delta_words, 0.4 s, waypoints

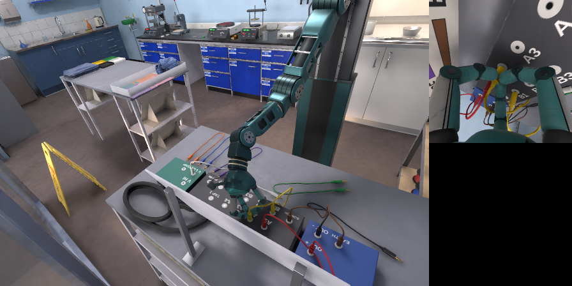R 35 608 410, 19 91 -38, 66 17 73, 7, tips 0 -14 138, 6 3 134, -13 7 138. Base. Camera 1503, -7 60 79, 99 12 0

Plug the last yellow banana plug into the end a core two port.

R left 1 up 4 away 1 tipaway 0 open 17t500493498i511507502m495503498 B500500500
